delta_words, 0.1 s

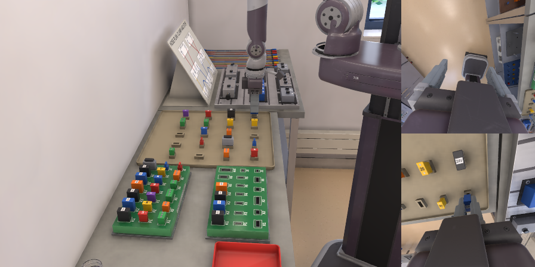R 172 590 1318, 0 100 0, 12 0 99, 15. L 418 450 540, 0 100 0, -81 0 59, 94. Base. Camera 644, -2 46 89, 100 4 0

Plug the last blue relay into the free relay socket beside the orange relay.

R left 3 up 34 near 11 tipaway 0 close 15 L right 0 B500500500
